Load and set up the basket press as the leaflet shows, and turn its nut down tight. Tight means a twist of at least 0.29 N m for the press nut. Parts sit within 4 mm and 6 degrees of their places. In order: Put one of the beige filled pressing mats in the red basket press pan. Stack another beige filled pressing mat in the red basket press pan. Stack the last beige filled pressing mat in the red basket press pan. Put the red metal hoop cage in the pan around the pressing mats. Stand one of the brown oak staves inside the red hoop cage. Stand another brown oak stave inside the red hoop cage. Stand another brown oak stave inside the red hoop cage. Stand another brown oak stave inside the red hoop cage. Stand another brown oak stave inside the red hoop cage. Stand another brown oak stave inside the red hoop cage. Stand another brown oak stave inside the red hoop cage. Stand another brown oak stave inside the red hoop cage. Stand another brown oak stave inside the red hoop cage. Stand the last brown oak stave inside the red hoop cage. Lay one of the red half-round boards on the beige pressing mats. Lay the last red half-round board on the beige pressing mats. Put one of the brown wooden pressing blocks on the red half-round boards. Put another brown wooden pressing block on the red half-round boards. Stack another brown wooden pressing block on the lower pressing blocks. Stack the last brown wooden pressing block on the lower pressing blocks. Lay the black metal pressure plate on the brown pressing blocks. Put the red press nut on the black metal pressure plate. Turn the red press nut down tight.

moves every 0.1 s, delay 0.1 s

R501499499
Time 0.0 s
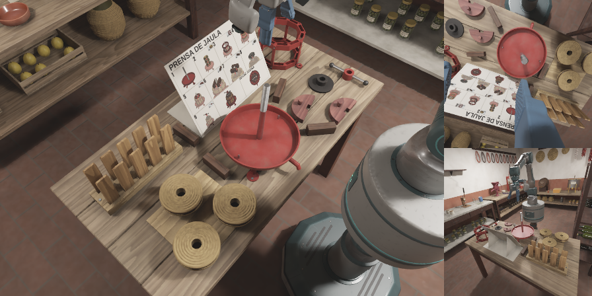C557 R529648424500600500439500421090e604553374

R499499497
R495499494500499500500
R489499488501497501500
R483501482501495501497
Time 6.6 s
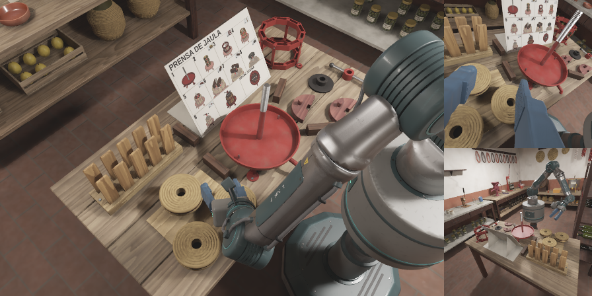C557 R508695345492561579599499512063e565581321

R502500499502497498503
R502503498503495496503
R503505497504492495496
R503506496506490493500
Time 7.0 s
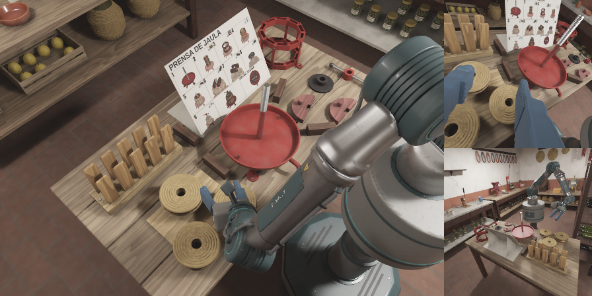C557 R508697345490559580598494517066e565582320

R504507495507489492500
R504509494508488491500
R504509495508487491500
R504509495509487491500
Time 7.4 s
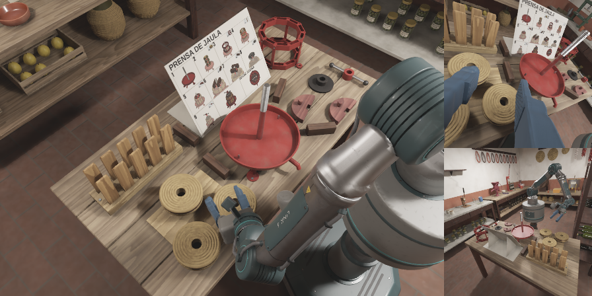C557 R509700342483552584593479532059e564586315

R504509495509488491497
R504509495509488490500
R503509495509488490500
R504510495509488490500
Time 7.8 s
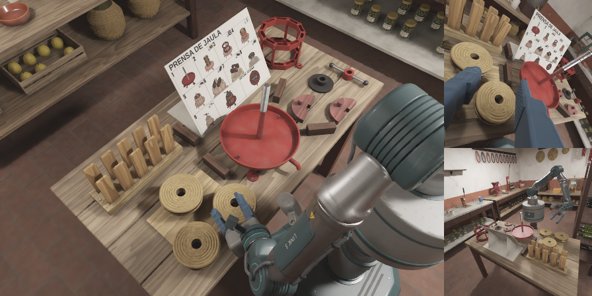C557 R510705340474544586581461544056e563591309

R504510494509489490500
R506510495509489490500
R506510495509489491496
R507511496510489491500
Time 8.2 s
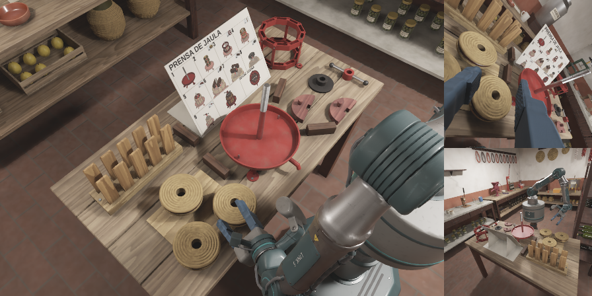C557 R511710338466536587566444550056e562597303

R507511495510489490500
R507511495510489490500
R507511497510490490500
R508512498511490490500
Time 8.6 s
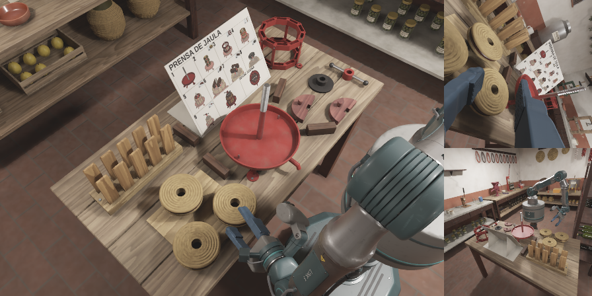C557 R514715336456529585549428549052e562604297

R508513498511490490497
R509513498511490490500
R511513499511491490500
R513513500511491490500
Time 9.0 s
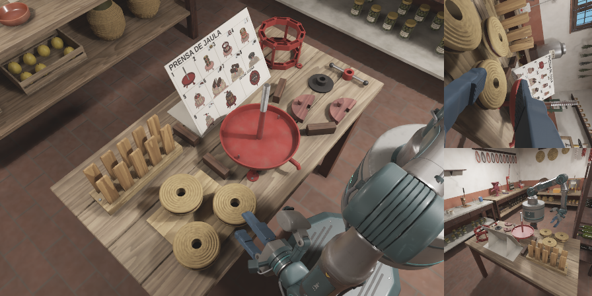C557 R517721335448522582530414542049e562612292

R513514501511491490497
R513514501512491490507
R513515503512492490500
R514515504512492490500
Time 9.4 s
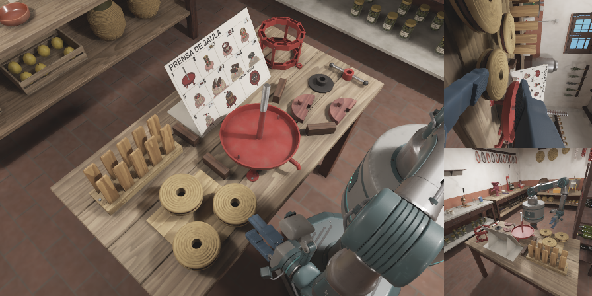C557 R522727335440516579512405528046e563621287

R515515504512493491500
R514513504510494492500
R511510504508495494503
R508506503506497496500
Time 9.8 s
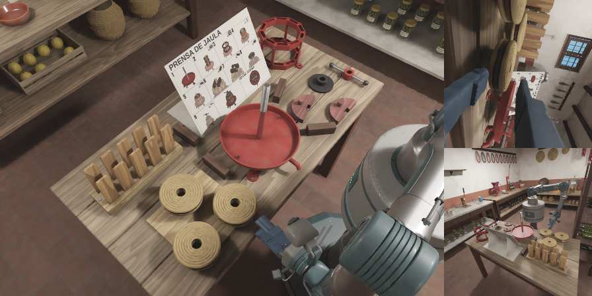C557 R527734337435512575497401513049e564631282

R506503503504498497495
R504501501
hold
R501499501500500500505
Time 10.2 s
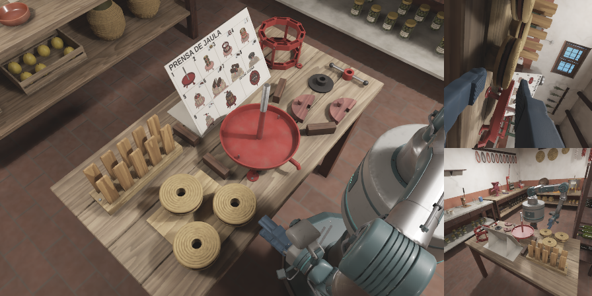C557 R529735338433510573493401508045e565635281

hold
hold
hold
R497502500501501501500
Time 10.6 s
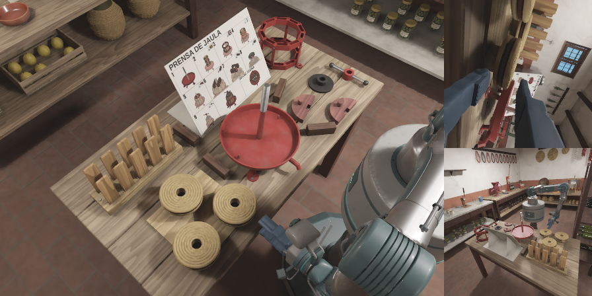C557 R529735338433510573493401508044e564635281

R493507501502501502496
R487511504502500502500
R483511506503500502500
R485507510502500502500
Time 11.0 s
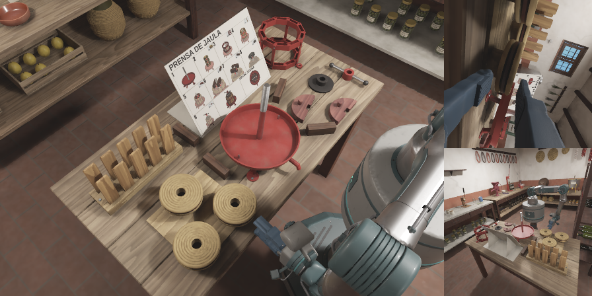C557 R525739339433507574495400505040e562640283

R489502512
R491499512
R492499510
R493499509
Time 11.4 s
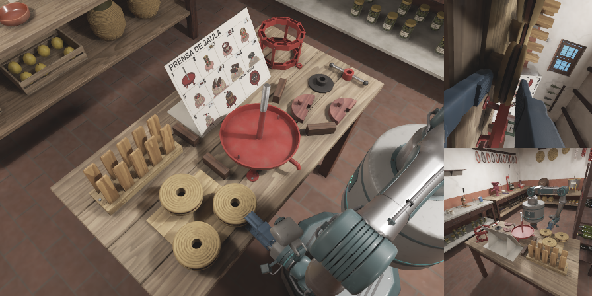C557 R519741344433505574497400504040e556643288

R494499508
hold
R500499501
hold
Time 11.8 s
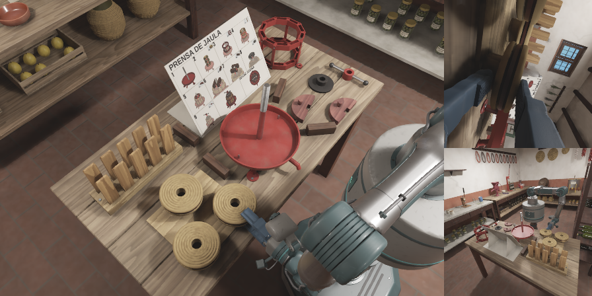C557 R517741346433505574497400504040e553643292

hold
R501498500500500500460
hold
hold
R501499501
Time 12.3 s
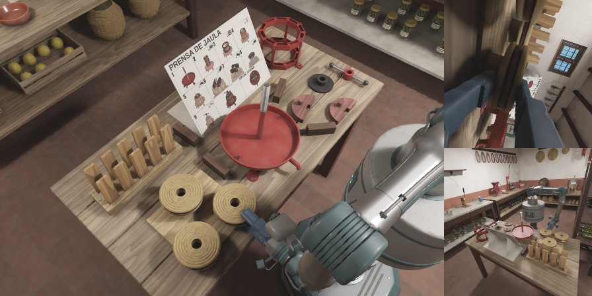C557 R517741346433505574496400504033e553643292

hold
hold
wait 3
R500499501
hold
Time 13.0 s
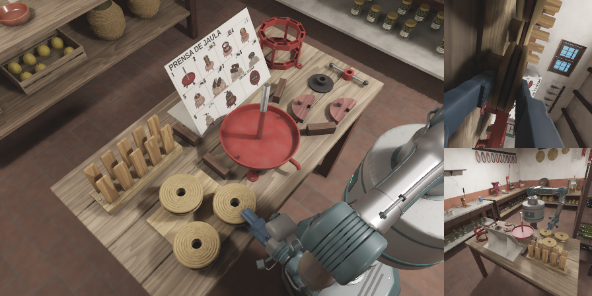C557 R517741346433505574497400504034e553644292

hold
R501499500
R501498500
R501494501
R501489501
R502481502500501501500
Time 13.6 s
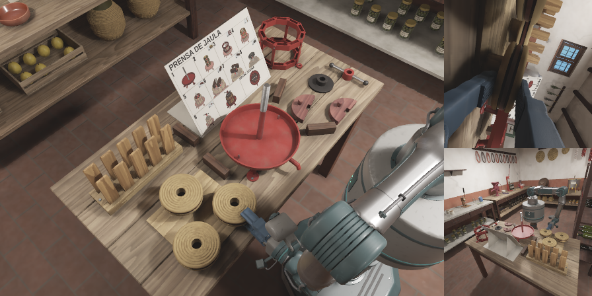C557 R517740346433506574496400504034e553643292

R502475502501502501500
R501465502502503501500
R501458503502503502500
R502457504501503502500
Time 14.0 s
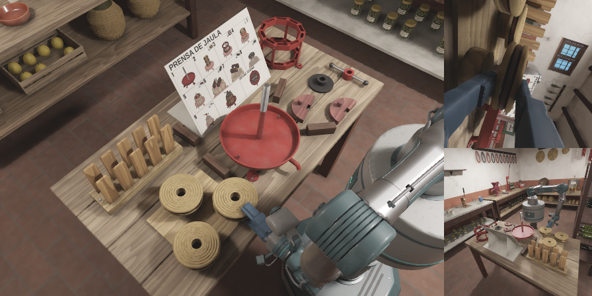C557 R517731347435506576496400504034e553633293

R502462503501503502500
R502471502
R501480501502502501500
R501489501
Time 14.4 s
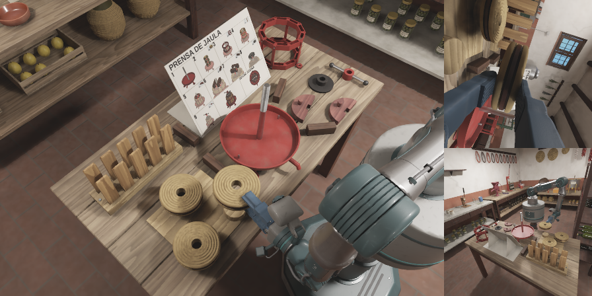C557 R517716348438505578497400504034e556618296

hold
hold
R502498500
hold
hold
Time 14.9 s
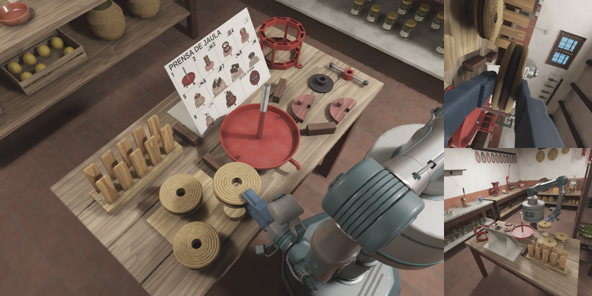C557 R517713349439504579497400503034e556616296

R502498499501500501500
hold
hold
hold
R503493503
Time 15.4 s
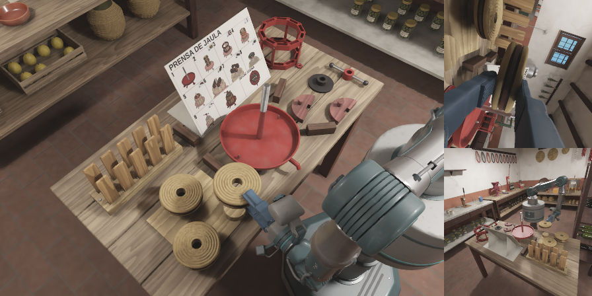C557 R517714348439504579498400503034e556617296

R505486506501501501500
R506477511501503501500
R507470515502504501500
R508461519502505502500
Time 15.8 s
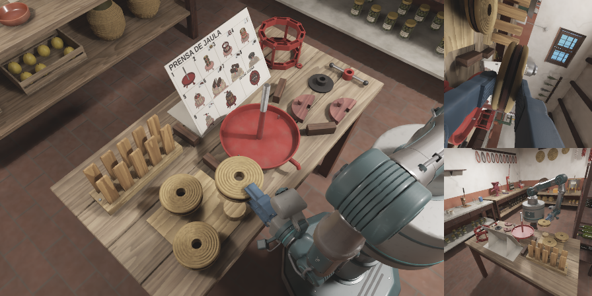C557 R519707351441503580498400503034e557612298

R510455523502505502500
R511451525502506501500
R512451526502506501500
R512452526502506502500
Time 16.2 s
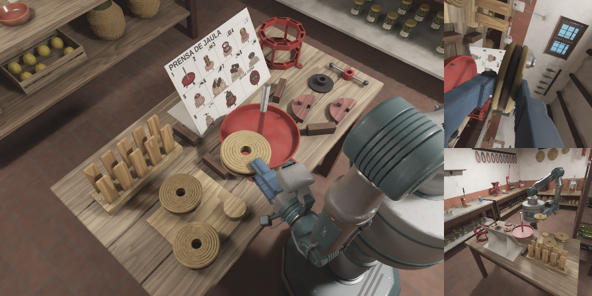C557 R522689361447502585499400501034e560596307

R513454527502507502500
R513460533502508502500
R513468539502508501500
R513478545502509501500
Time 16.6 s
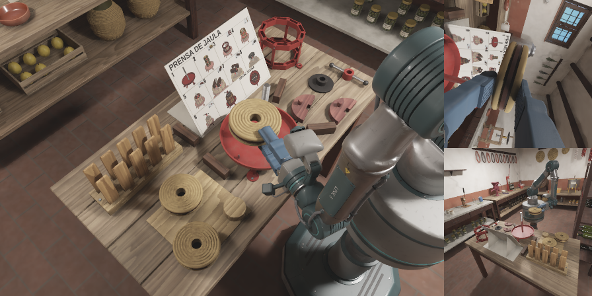C557 R527672375456500590500400501034e568579320

R513487548501509501500
R513494548501509501500
R514497545501508501500
R512499537501507501500
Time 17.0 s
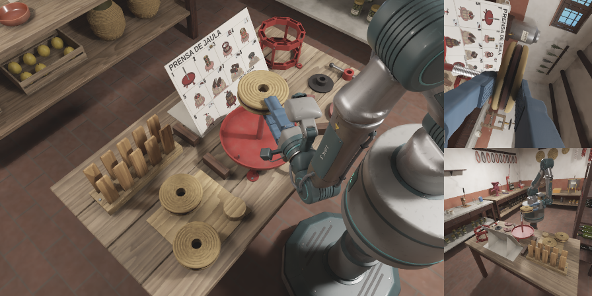C557 R532667395468500595500400500034e567574335

R510500529501505500500
R507500519501503500500
R505499512501502500500
R503498506
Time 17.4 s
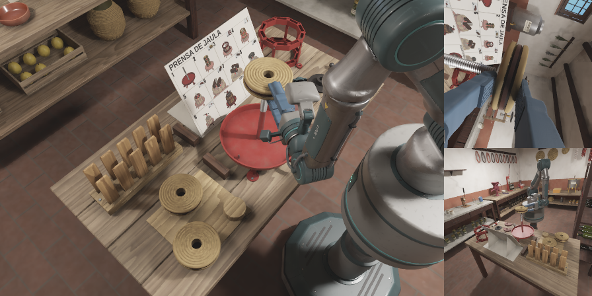C557 R535668406474500597500400500034e565574345

hold
hold
hold
R501502500
R500506500
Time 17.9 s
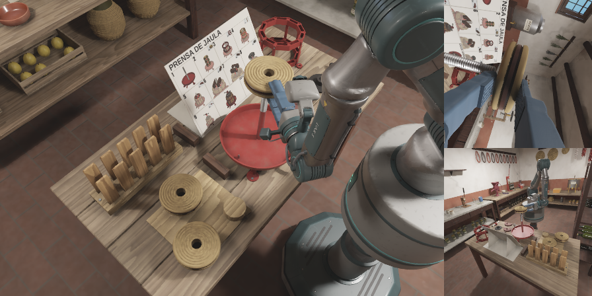C557 R535668407475500597500400500034e564574346

R500509500
R500509500500501500500
R501510500
R501510500
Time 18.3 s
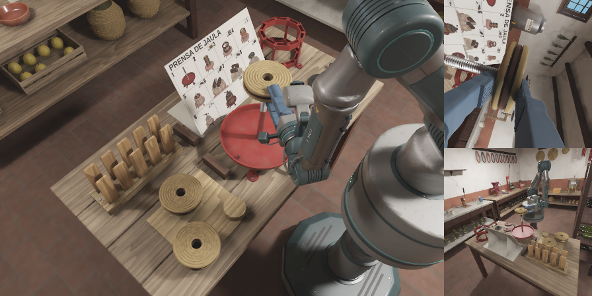C557 R534672407476500597500400500034e561578345

R501510499
R501510499
R502512500
R502516501
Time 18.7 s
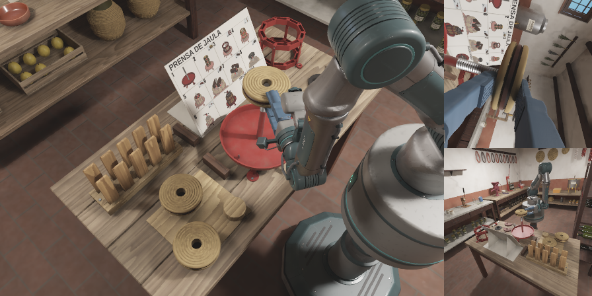C557 R534678407476500597500400500034e557582344

R502523501
R501529501
R501532500
R502533500500500500500
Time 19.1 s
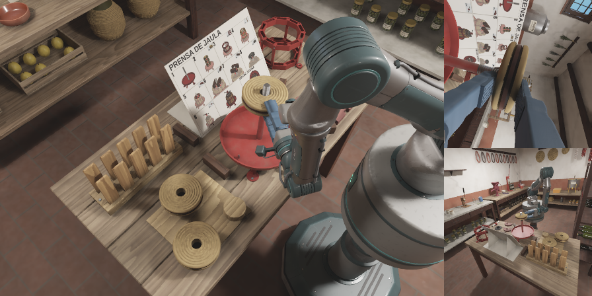C557 R534689407476500597500400500034e549592344

R502532500498500500500
R502532500497500500500
R502533501496500499500
R501534501496500499500
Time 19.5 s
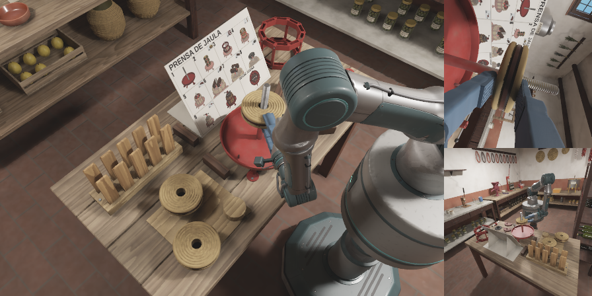C557 R534704407476503597500400503034e541606343

R501533501496500499500
R501531501496500499500
R502524501496500499500
R502516500
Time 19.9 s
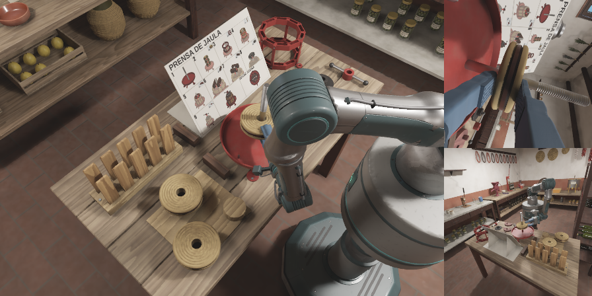C557 R534718407476510597498401510034e537617343

R501507500499499500500
R501501500
hold
hold
